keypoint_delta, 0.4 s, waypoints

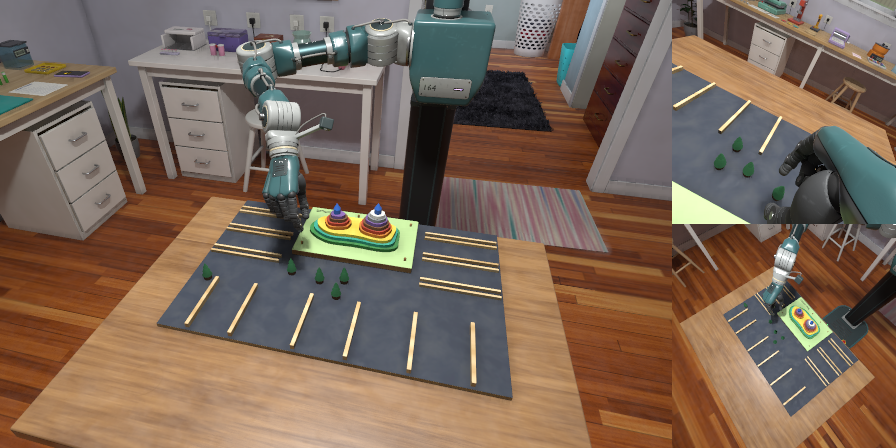R -72 538 729, 27 96 -11, -20 -5 -98, 20, tips 15 22 125, 15 71 126, 6 44 74, -10 40 66, -21 40 59. Camera 667, 0 60 80, 100 0 0

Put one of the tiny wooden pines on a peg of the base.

R507531460436510506437510515t500500500i499500500m500499499r500500500l500500499
